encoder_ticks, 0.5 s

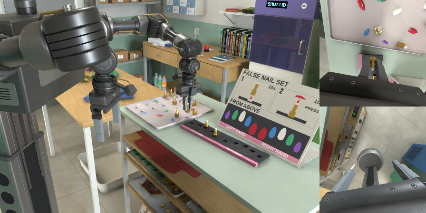R joints 103 20 -90 138 -84 12 -152, 362 -135 1097, 0 0 -100, 0 -100 0, 110. L joints 90 50 -110 90 -70 0 85, 521 417 939, -1 0 -100, 71 70 -1, 17. Torso joints 830. Base. Camera 685 -816 1489, -22 89 -40, 97 23 -1
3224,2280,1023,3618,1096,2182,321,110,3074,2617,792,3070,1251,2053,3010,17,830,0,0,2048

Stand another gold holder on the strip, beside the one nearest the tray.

3225,2279,1024,3619,1096,2183,323,110,3016,2485,806,2863,1278,2083,3035,9,830,0,0,2048
